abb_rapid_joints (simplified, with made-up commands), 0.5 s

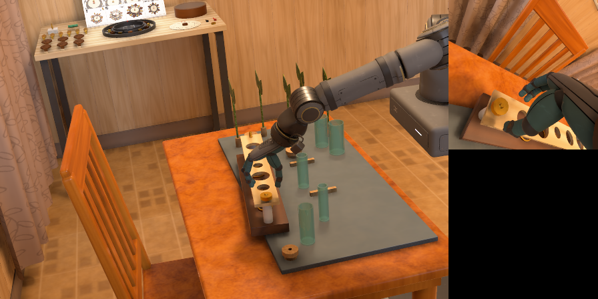R joints -70 75 -68 80 53 38 29, 581 207 132, 0 0 -100, 92 -39 0, 47, tips 13 9 104, 18 69 105, 4 69 105. Torso joints 579. Base. Camera 752 1483 845, -6 -90 -43, -99 12 -11
MoveAbsJ [-69.5,75.3,-68.4,80.1,53.0,38.0,28.9], v10, fine, tool0;
g_MoveTo 47.5;
Set_thumb [13.3,9.0,104.3];
Set_index [18.2,69.0,105.4];
Set_middle [3.7,69.1,105.4];
Set_torso [579.1];
Set_base [0.0,0.0,0.0];

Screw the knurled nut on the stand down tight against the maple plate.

MoveAbsJ [-59.9,59.2,-49.5,86.9,57.7,21.3,-10.7], v200, fine, tool0;
g_MoveTo 47.9;
Set_thumb [13.7,9.2,104.3];
Set_index [18.1,68.9,105.4];
Set_middle [3.7,69.3,105.4];
Set_base [0.2,0.1,0.0];
